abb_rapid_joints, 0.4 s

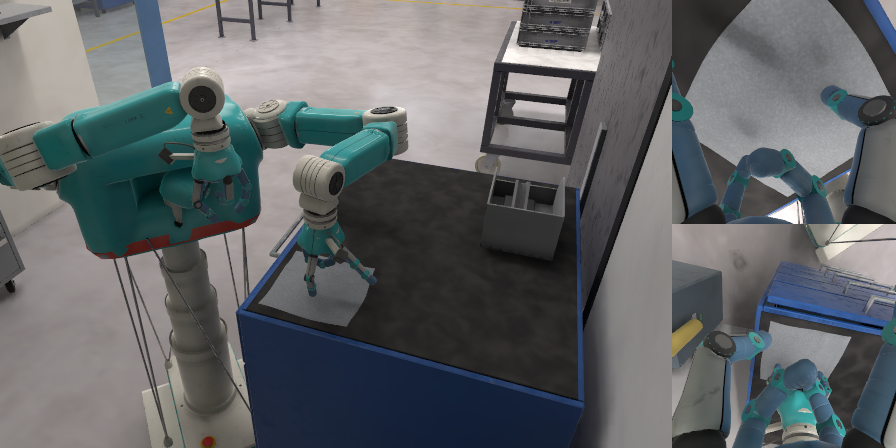R joints 116 18 -63 67 106 -104 -24, 420 58 180, 6 3 -100, -21 98 2, 33, tips 0 -23 123, 97 0 107, 0 23 123, 18 0 91. L joints 91 56 -71 94 -80 95 13, 486 212 33, -1 1 -100, 70 -71 -1, 83, tips 0 48 123, 100 0 105, 0 -48 123, 18 0 80. Torso joints 431. Camera 1213 -86 673, -76 34 -55, 41 91 0
T_ROB_R: MoveAbsJ [116.3,18.4,-63.2,66.7,106.0,-103.8,-24.4], vmax, fine, tool0;
T_ROB_R: g_MoveTo 32.8;
T_ROB_R: Set_thumb [0.0,-23.1,123.1];
T_ROB_R: Set_index [97.3,0.0,107.0];
T_ROB_R: Set_middle [0.0,23.1,122.9];
T_ROB_R: Set_ring [18.4,0.0,90.8];
T_ROB_L: MoveAbsJ [90.7,55.6,-70.7,93.8,-79.9,95.1,12.6], vmax, fine, tool0;
T_ROB_L: g_MoveTo 82.7;
T_ROB_L: Set_thumb [0.0,47.8,122.7];
T_ROB_L: Set_index [99.8,0.0,105.0];
T_ROB_L: Set_middle [0.0,-48.3,123.3];
T_ROB_L: Set_ring [17.6,0.0,79.7];
Set_torso [431.5];

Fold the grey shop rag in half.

T_ROB_R: MoveAbsJ [115.2,17.5,-63.0,68.0,104.0,-101.7,-26.6], vmax, fine, tool0;
T_ROB_R: Set_thumb [0.0,-23.5,123.4];
T_ROB_R: Set_index [98.0,0.0,105.9];
T_ROB_R: Set_middle [0.0,23.6,123.2];
T_ROB_R: Set_ring [17.9,0.0,81.6];
T_ROB_L: MoveAbsJ [91.0,55.7,-70.6,92.6,-79.8,95.6,11.3], vmax, fine, tool0;
T_ROB_L: g_MoveTo 82.4;
T_ROB_L: Set_thumb [0.0,48.0,122.7];
T_ROB_L: Set_index [99.7,0.0,105.2];
T_ROB_L: Set_middle [0.0,-48.1,123.4];
T_ROB_L: Set_ring [17.9,0.0,80.2];
